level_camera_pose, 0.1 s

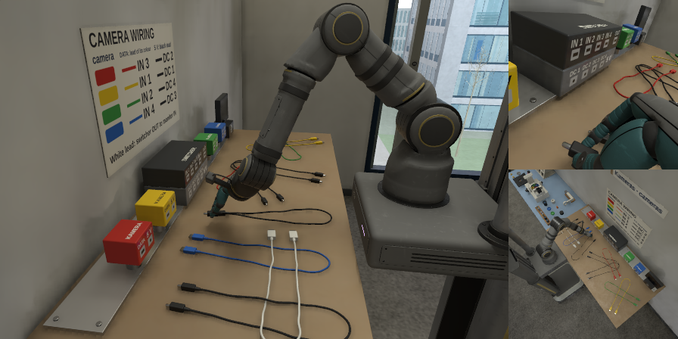R -99 450 751, -50 87 -1, -2 0 100, 1, tips 13 28 104, 13 47 105, 5 37 56. Base. Camera 495, 0 41 91, 100 -1 0
R475612438450587499498500600001t500500500i500500500m500500500 B500500500

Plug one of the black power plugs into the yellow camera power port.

R467608435451587505510500599000t502516494i503483493m500500498
